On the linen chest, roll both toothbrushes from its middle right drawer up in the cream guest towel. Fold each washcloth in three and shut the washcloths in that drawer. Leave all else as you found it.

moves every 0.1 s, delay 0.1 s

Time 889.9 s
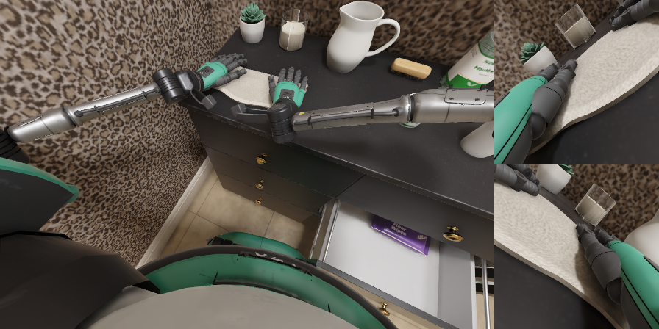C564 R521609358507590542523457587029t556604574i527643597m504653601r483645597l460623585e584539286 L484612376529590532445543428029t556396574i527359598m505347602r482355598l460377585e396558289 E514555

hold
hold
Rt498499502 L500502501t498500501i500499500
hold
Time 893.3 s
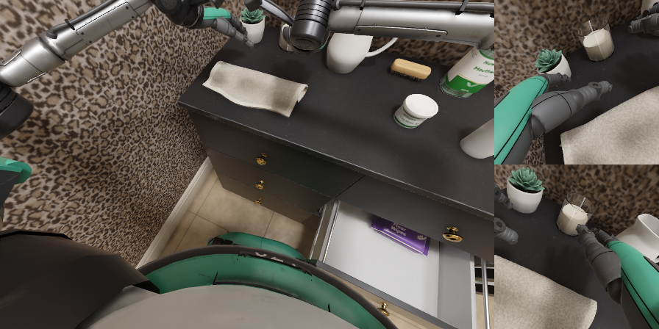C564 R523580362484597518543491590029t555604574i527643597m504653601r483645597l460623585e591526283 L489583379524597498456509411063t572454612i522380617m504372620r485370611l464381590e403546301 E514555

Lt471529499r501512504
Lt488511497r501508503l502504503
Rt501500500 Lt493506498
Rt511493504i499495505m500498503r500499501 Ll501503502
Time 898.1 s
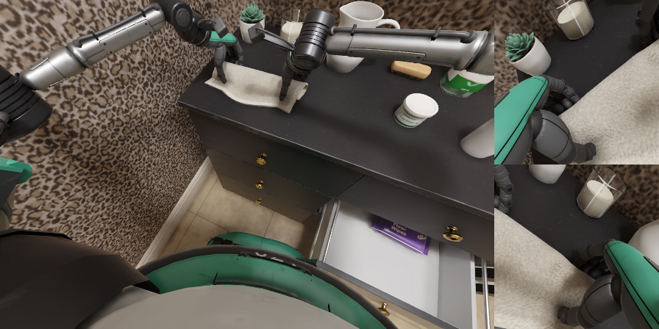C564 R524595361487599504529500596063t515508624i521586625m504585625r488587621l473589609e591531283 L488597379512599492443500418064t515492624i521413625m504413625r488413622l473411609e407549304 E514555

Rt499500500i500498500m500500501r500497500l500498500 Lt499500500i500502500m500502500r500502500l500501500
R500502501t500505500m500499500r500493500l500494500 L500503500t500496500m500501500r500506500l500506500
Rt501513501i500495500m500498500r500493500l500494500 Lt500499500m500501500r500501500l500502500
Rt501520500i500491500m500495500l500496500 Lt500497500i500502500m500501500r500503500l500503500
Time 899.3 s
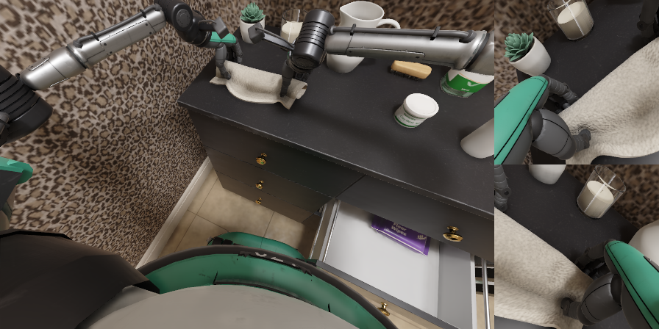C564 R524595361487599504529500596037t516521624i521574625m504574625r488569621l472572609e590531283 L488597379512599493443501418034t516474623i521427625m504424625r488427622l473425610e407549304 E514555

Ri500499500m500499500 Lm500502500l500502500
Rt499497500i500502500m500502500r500504500l500504500 Lt499505501i500498500m500499500r500497500l500497500
Rt499495501i500504500m500505501r500509500l500509500 Lt499507501i500495500m500496500r500492500l500491500
Rt499495501i500505500m500506501r500511500l500511500 Lt499508500i500494500m500495500r500490500l500490500
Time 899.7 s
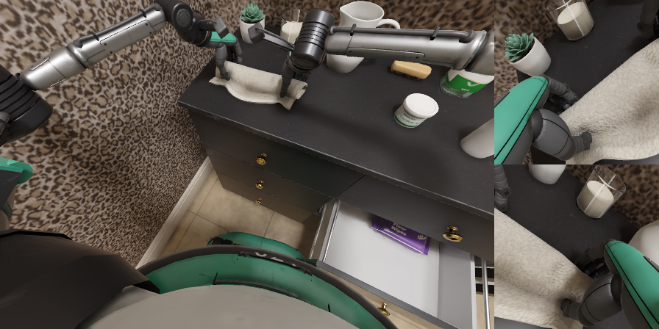C564 R524595361487599504529500596039t516520624i521574625m504573625r488570621l472572610e590531283 L488597379512599493443501418037t516477624i521426626m504426625r488429622l472427610e407549304 E514555

Rt499495501m500506501 Lt499508500
Rt500496500m500506500 Lt499508500
Lt499507501
Rt500497500m499504500
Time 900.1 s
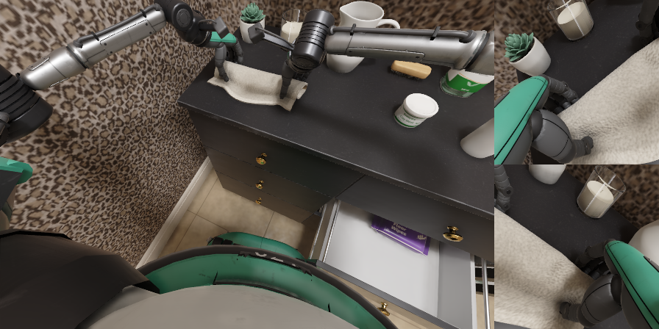C564 R524595361487599504529500596048t515515624i521578625m504578625r488579621l472581610e590531283 L488597379512599492443501418048t515484624i521421625m504422625r488421622l472419610e407549304 E514555

Rt500502500i500499500m500501500r500495500l500496500 Lt500499500i500501500r500504500l500503500
R499502500t500509499i500496499m500498500r500494500l500494500 Lt500491499i500504500m500502500r500506500l500506500
Rt501515498i500493499m500496500 L500503500t501485498i500507499m500503500
Rt501519497i500491499m500494500 Lt501481497i500509499m500504499
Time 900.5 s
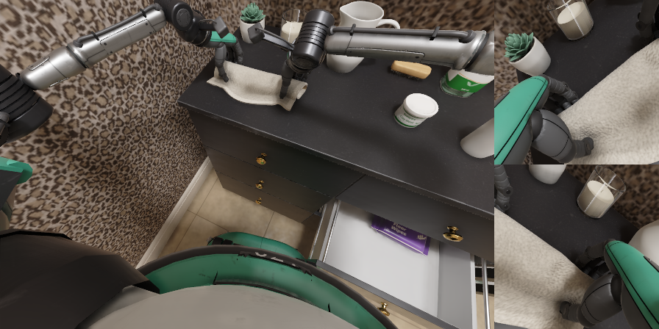C564 R524595361487599504529500596044t515519624i521576625m504579625r488575622l472577610e590531283 L488597379512599492443500418044t515482624i521423625m504422625r488425622l472423610e408549304 E514555

R500502501t501517497i500492499m500494499r500498500l500498500 Lt501483497i500508499m500505499r500503500l500503500
Ri500492499m500494499r500496500l500497500 Lt500490498i500507499m500505499r500504500l500504500
Rt500511498i500491499m500495500r500495500l500496500 L500502500t500493499i500506499m500505500r500505500l500504500
Rm500496500r500496500l500496500 Li500506499m500504500r500504500l500504500
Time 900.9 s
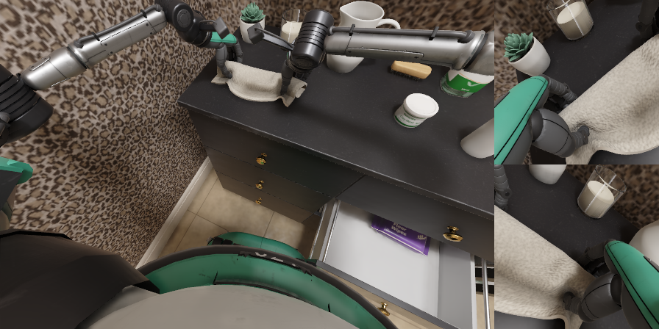C564 R524595361487599504529500596028t516530623i521573625m504573624r488571622l472573610e590531283 L488598379512599492443501418025t517468622i521429625m504428624r488429622l472428610e408549304 E514555

Rt500512497i500490499m500496500r500497500l500496500 Lt500493499i500506499m500504500r500503500
R499501501t500510497i499492498m500495499r500496500l500496500 Lt500490498i500508499m500504500r500503500l500503500
Rt501511496i499491498m500495499r500496500l500496500 L501502500t500489497i500508499m500504500r500503500l500503500
Rt501513496i500491498m500495499r500496500 Lt500488496i499510498m500505499r500503500l500503500
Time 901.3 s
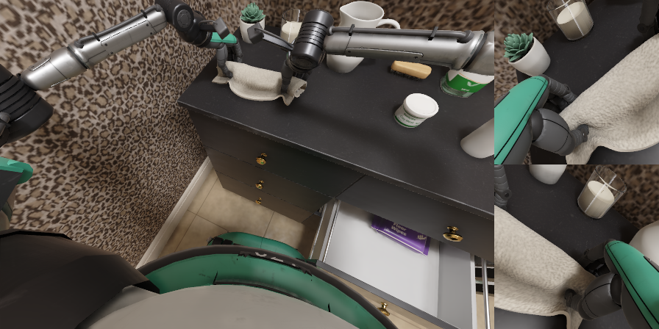C564 R524595362487599504529500596019t516534622i521567624m504569624r488568622l472568610e590531283 L488598379512599493443501418018t517465622i521433625m504432624r488433622l472431610e408549304 E514555

Ri500491498 Lt500488496i499510498r500503500l500503500
Rt501513496m500496499r500497500l501498500 L500502500499500501500t500488496m500504499r500503500
Ri500492498m500496500r500496500 Lt501488496i500510498l500502500
R499502501l500498500 Lt501487496
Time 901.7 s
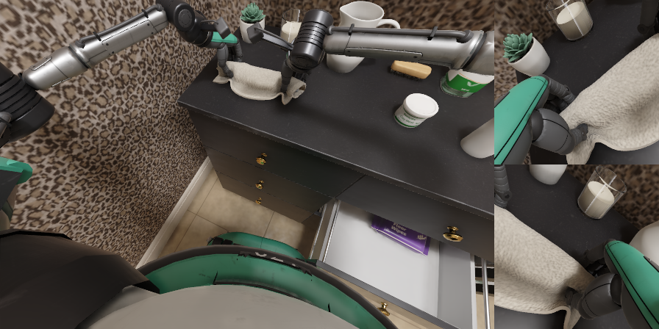C564 R523595362487599504529500596014t516536622i521565624m504565623r488566622l472566610e590531284 L489598379511599492443500418014t516464622i520434625m504436624r488437622l472435610e408549304 E514555

Rt501513496i500491498m500497500 L500502499m500503500r500502500l500502500
Rr500497499l500498500 Li500511498
Rt501514495i499492498m500497499r500497499 Lt501486495i500511497
R500502500r500496499l500498500 L500502500m500503499r500502500l501501500
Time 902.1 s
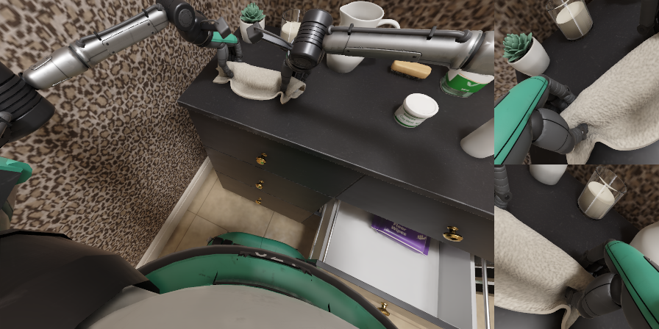C564 R523595362487599504529500596012t517537622i521563624m504564624r488564622l472564610e590531284 L489598379511599492443500418012t516463622i521435625m504437624r488438622l472436610e408549304 E514555

Ri500492498 Li499511497l501502500
Rm500497500
Ri500492498
Lt501486495
Rt501515495i500491498m500497499l501499500
Rr500496500 Lm501503500
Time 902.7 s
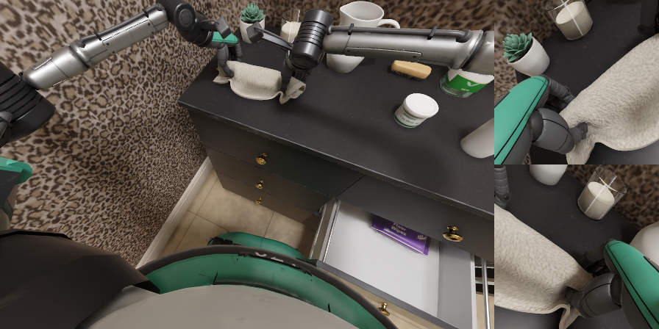C564 R523595362487599504529499596011t517537622i521562624m504563624r487563622l472563610e590531284 L489598379511599492443500418011t516463622i520436625m504438624r488439622l473438610e408549304 E514555

R500502500t501520492i499488496m500495498l500498500 Lt501481492i500513496m501504499
R500501500t501522491i499487496m500494499 L500500500t502480492i500514496m500505499r500501500
R500499500 L499498500500500499500
R500497500500500500500 L499496500501500499500t502480492i500515496
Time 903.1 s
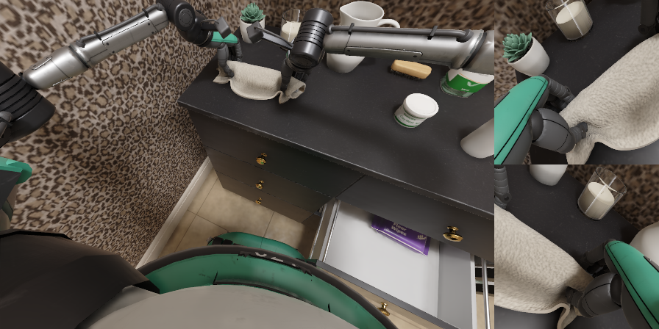C564 R523594362487599504529500596009t516537623i520561625m504562624r487562623l472561610e590531284 L489597379511599492443500418009t516462622i521436625m504439624r488440622l473438610e408549304 E514555

R500494500501500500500t502523490i500486495m500494498r500496499l501498499 L500494500m500505498r500502499l500501500
R500492500502500499500r500495499 L500492500501500499500t501479491
R501491500502500499500t501517494i500489497m501496499 L500491499502501499500i499515495l500502500
R500491500503500499500t500509498i500494499m501498500l500499500 L500491499503501498500r500501500
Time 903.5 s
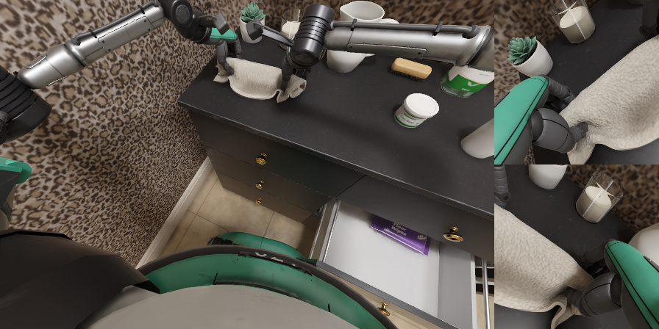C564 R523592362488599506528498596009t517537623i521561625m504561624r487561623l473560609e590530283 L489595379513599494443502418009t517462622i521436625m504439624r488441621l473439610e407548304 E514555

R501491500504500499500r501495498 L500491499503500497500
R500491500505500499500i500493498l500498500 L499491500504500496500
R500491500506500499500t500512497m500497499 L499491500506500496500
R500491499507501498500l500498500 L499491499506500496500
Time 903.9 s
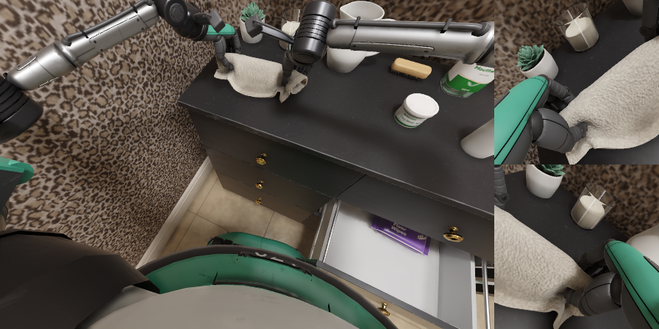C564 R524588362489599512528491596010t517535624i521561625m504561625r487560622l472559609e591529283 L489591379517599499443509418009t516461622i521437625m504439624r488441622l473440610e405548302 E514555

R501492499508501498500t499512496 L500491499506500495500
R500492499508500498500t499513496i499492498m500497499e502495499 L500491499506500495500
R500492500507500499500l500499500 L499492500506500495500
R500492500506500499500 L500492500505500496500
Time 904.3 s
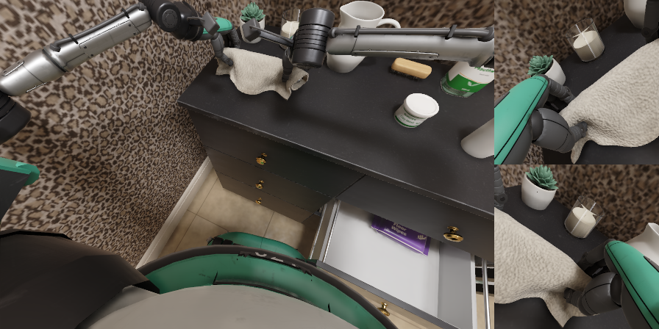C564 R524585362492597523528480594010t517535624i521561626m504560625r487560622l472558609e592528282 L489588379523597508444520419008t516461622i521437625m504439624r488442622l473440610e401548299 E514555

R500493500505500499500m500497499 L500493500504500496500
R500495499504500499500l500499500 L500495499503500497500
R500497499503501499500
R500499500 L500499500501500499500
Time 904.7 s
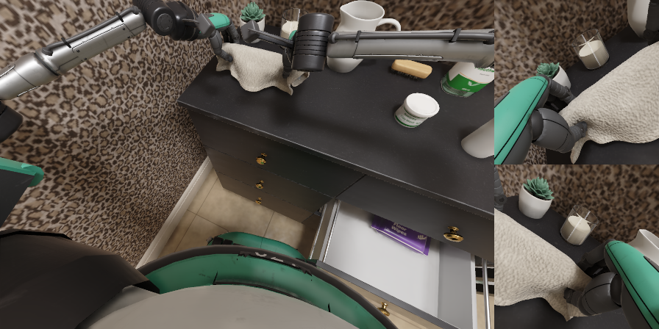C564 R524582362493595530528473592010t517535624i521560626m504560625r487560622l472557609e593527281 L489585379528595513446527420008t516461622i521437625m504439624r488442622l473440610e399547297 E514555

Rt500515495i500491497m500496499
Rt500514496i500492498m500497499
hold
L500499499500501500500
Rm500496498l500499500
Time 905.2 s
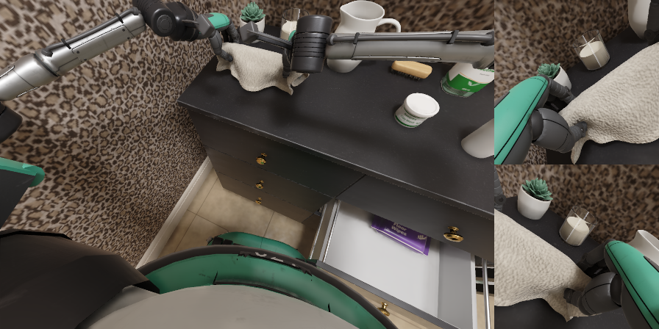C564 R524582362494595530529473592010t517535625i521560626m504560625r487560622l472557609e593527281 L489585379528595513446527420008t516461622i521437625m504439624r488442622l473440610e399548297 E514555

R500499500501500500500i499491497 L500499500502500499500
R500498500503500499500 L500498500503500499500
R501498500505500497500 L500498500505500498500
R501497501507500496500t500515495 L501497501507500496500
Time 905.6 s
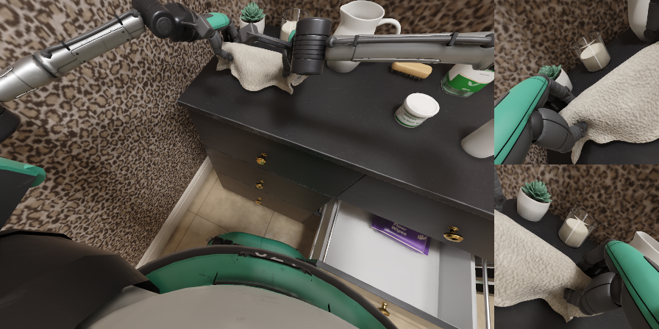C564 R524582363495594533528470591010t517535625i521560626m504559625r487559622l472556609e593527281 L489584380529594516446530421008t516461622i521437625m504439624r488442622l473440610e398548296 E514555

R501497502509500495500 L501497501509500495500
R501496502511500495500t500516495 L501495502511500495500
R501496501511500495500t500514495e498499501 L501496502511501495500
R501496502511499495500e496498502 L501496502511501495500
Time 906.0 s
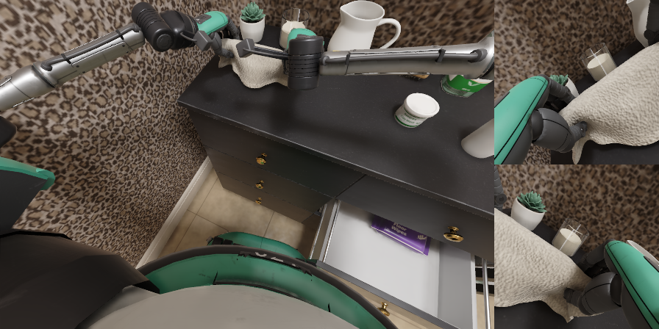C564 R525580364501589546526456586009t517535625i521560626m504559625r487559622l472556610e593528282 L490583381535589529449544426008t516460622i521437625m504439624r488442622l473440610e396549294 E514555

R501496502511500494500 L501495502512500494500
R501497502511500494500t500515495 L501496501512500494500
R501496502511500494500t499514496 L501496501511500494500
R501496502511500495500 L501496502511500495500
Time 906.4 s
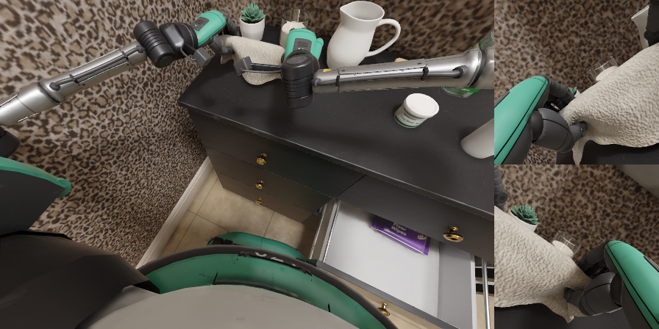C564 R525578365508580559522441578009t517535624i521560626m504559625r487559622l472556609e591528283 L490581382542580542453560435007t516460622i521437625m504439624r488442622l473440610e395553291 E514555

R501497502511500495500 L502497502511500495500
R501498502509500495500m500497499 L501497502509500496500
R501498502507500496500 L500498501507500496500
R501497501505500498500 L500498501505500497500
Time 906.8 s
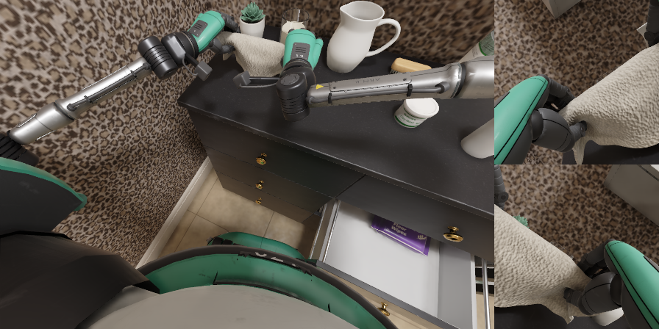C564 R526577367513571570517429569009t517535625i521560626m504559625r487559622l472556609e590530284 L491579384547571553457571444007t516460622i521437625m504439624r488442622l473440610e396561287 E514555

R501498500503500499500 L500500500503500499500
R500499500e498497501 L500499500
hold
hold
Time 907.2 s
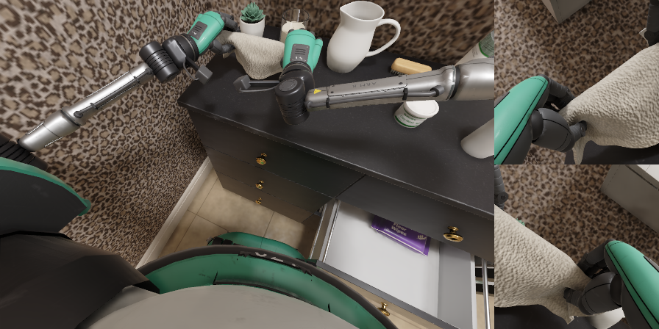C564 R526576367514568572516427566009t517535625i521560626m504559625r487559622l472556609e589530284 L491579384548568555458573446007t516460622i521437625m504439624r488442622l473440610e398565285 E514555

hold
hold
R501500500502500499500 L501500500502501499500
R501500501503500498500 L501500501503501498500
R501501502504500498500 L501501501504500498500
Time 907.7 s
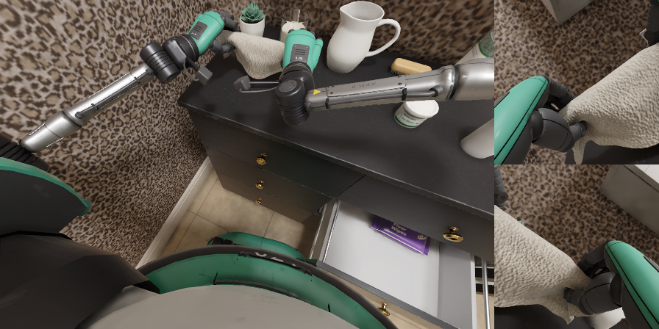C564 R526576367514567573516425565009t517535625i521560626m504559625r487559622l472556609e589530284 L491579384549566556459575448007t516460622i521437625m503439624r488442622l473440610e398565285 E514555

R501501502506500497500 L501501502506500498500
R501501501507499496500 L501502501507500497500
R500501501508499496500 L500502501508500496500
R500502501508500496500 L500502500509500496500
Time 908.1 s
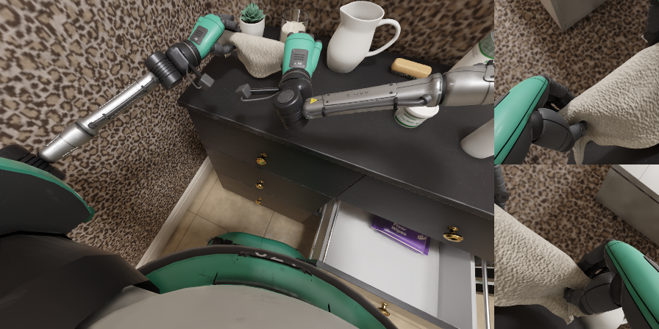C564 R527577368517560579512420558009t517535625i521560626m504559625r487559622l472556609e587531285 L492579385552560561462580454007t516459621i521437625m503439624r488442622l473440610e401572283 E514555

R500503500508500496500 L500503500509500496500
R500503499507500497500e493504503 L500504499507500497500
R499503498506500498500 L499504498505500497500
R498503496 L498503496
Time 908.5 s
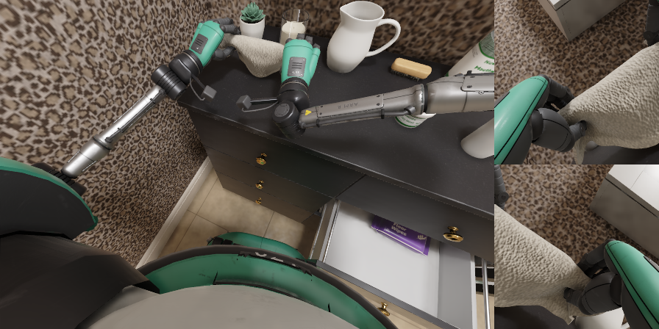C564 R527578368519550584508413550009t517535625i521560626m504559625r487559622l472556609e585534286 L492580385554550568466587463007t517459621i521437625m503439624r488442622l473440610e406580278 E514555

R497504494501500499500 L497504494
R497504492 L497503492
R496505490 L496505490
R495506489 L495506489
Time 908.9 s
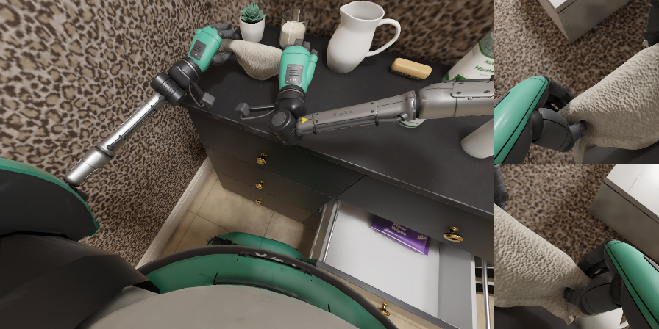C564 R526579366520548585507413548009t517535625i521560626m504559625r487559622l472556609e584535286 L491582383555548568467587464007t516459621i521437625m503439624r488442622l473440610e407582275 E514555

R494506489 L494506488
R494506488e496502501 L494506488
R494505488 L495505488
R495505489 L495505489500501501500
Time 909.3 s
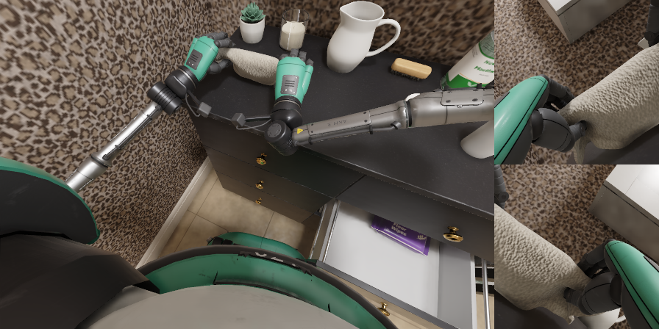C564 R523582361520548585507413548009t517535625i521560626m504559625r487559622l472556609e583537286 L488585378555548568468587464007t516459621i521437625m503439624r488442622l473440610e405584270 E514555

R495505490499500501500e502510498 L495505490
R495505490498500501500e504511497 L496504491498500501500
R495504490497500501500e504510497 L496505490497500501500
R495503491497500501500 L496503490498500501500
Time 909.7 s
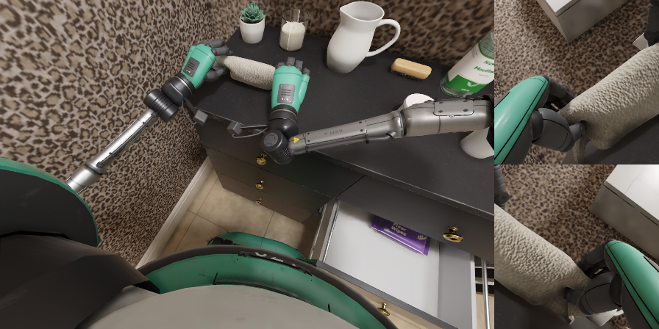C564 R521584357519550584508414550009t517535625i521560626m504559625r487559622l472556609e583540286 L486587374554550567466586462007t516459621i521437625m503439624r488442622l473440610e403583266 E514555

R496503491498500501500 L496504490498500501500
R495504490498500501500 L496504490497501502500
R495504490497500502500 L496504490497501502500
R495504491497500502500t500516495i500491497m501496499 L496504491498500501500
